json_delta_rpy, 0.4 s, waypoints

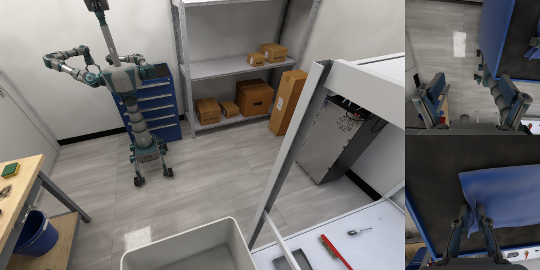R 510 108 979, 0 -11 -99, 1 -99 11, 16. L 446 306 1104, 4 0 -100, 5 -100 0, 96. Base. Camera -1567 -236 1785, 72 -20 -67, -30 -95 -3

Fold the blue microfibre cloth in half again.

{"right": {"position": {"x": -0.2, "y": -6.0, "z": -4.5}, "rotation": {"roll": 0.2, "pitch": 0.0, "yaw": 0.0}, "grip": 0.06}, "left": {"position": {"x": 0.4, "y": 0.3, "z": 0.0}}, "base": {"forward": 0.2, "left": 0.0, "turn_left": 0.0}}
